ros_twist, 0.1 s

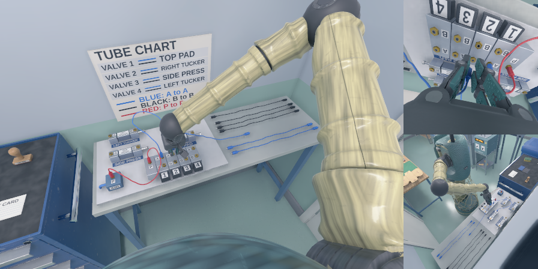R 656 -71 118, 37 1 -93, -3 100 0, 14. Base. Head -18 47. Camera 126 -25 763, 65 -21 -73, -31 -95 0

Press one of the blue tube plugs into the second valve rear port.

twist: {linear: {x: 0.000, y: 0.000, z: 0.000}, angular: {x: 0.00, y: 0.00, z: 0.00}}
gripper: {position: 0.000}
cmd_vel: {linear: {x: 0.000, y: 0.000}, angular: {z: 0.00}}
head: {pan: 0.00, tilt: 0.00}
